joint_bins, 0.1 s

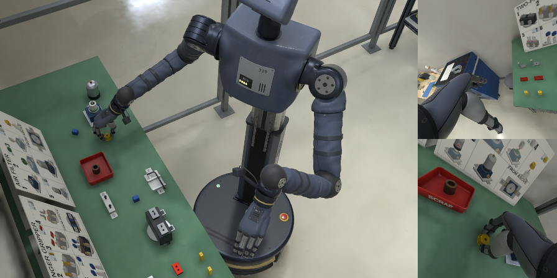R joints -31 23 29 102 15 -49 32, 296 -546 22, 0 0 -100, 71 -70 0, 21, tips 15 27 125, 24 62 127, 7 63 127, -10 41 66, -21 39 59. L joints 34 22 -19 114 20 -103 27, 554 199 305, 0 0 -100, -100 0 0, 96, tips 15 12 123, 21 -106 124, 4 -106 125, -13 -107 122, -28 -104 102. Torso joints 938. Base. Camera 1194 387 1658, -53 -27 -80, -48 88 2

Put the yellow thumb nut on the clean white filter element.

121 136 127 130 141 133 120 11 129 138 124 127 124 127 127 124 126 128 128 126 128 128 126 128 128 128 128 128 128 128 255 128 128 128 128 128 128 128 128 128 128 128 128 128 128 128 128 128 128 128
